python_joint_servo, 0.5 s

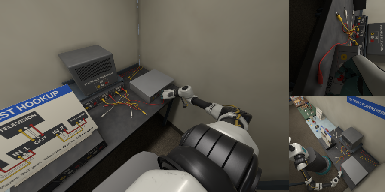R joints -18 64 68 -42 37 31, 414 -561 49, 61 -33 -72, 43 90 -4, 23, tips 15 19 125, 16 71 125, 6 43 74, -10 40 66, -21 39 59. Torso joints 368. Base. Head -38 45. Camera 66 -57 670, 54 -43 -73, -62 -79 1
arm.servo_j([-0.321, 1.108, 1.179, -0.738, 0.650, 0.536])
arm.gripper.move(0.023)
arm.move_thumb(0.015, 0.019, 0.125)
arm.move_index(0.016, 0.071, 0.125)
arm.move_middle(0.006, 0.043, 0.074)
arm.move_ring(-0.010, 0.040, 0.066)
arm.move_little(-0.021, 0.039, 0.059)
torso.move(0.368)
base.move(0.000, 0.000, 0.000)
head.move(-0.667, 0.790)

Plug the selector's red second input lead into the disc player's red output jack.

arm.servo_j([-0.517, 1.149, 1.401, -0.537, 0.255, 0.618])
arm.gripper.move(0.007)
arm.move_thumb(0.016, 0.033, 0.123)
arm.move_index(0.016, 0.060, 0.123)
arm.move_ring(-0.010, 0.040, 0.065)
arm.move_little(-0.021, 0.040, 0.059)
